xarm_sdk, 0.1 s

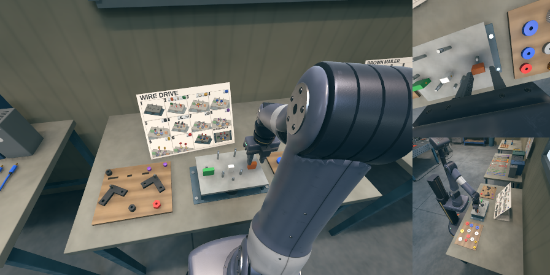R 391 -117 126, 0 0 -100, 0 -100 0, 40. Base. Head -10 46. Camera 20 140 677, 69 -12 -72, -17 -99 0
arm.set_servo_cartesian([390.8, -117.1, 126.3, 179.9, -0.1, -0.1])
arm.set_gripper_position(307)
base.move(0.0, 0.0, 0.0)
head.move(-9.7, 45.9)

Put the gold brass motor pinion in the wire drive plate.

arm.set_servo_cartesian([377.5, -148.8, 139.1, 179.9, 0.0, -0.1])
base.move(0.0, -0.1, 0.0)
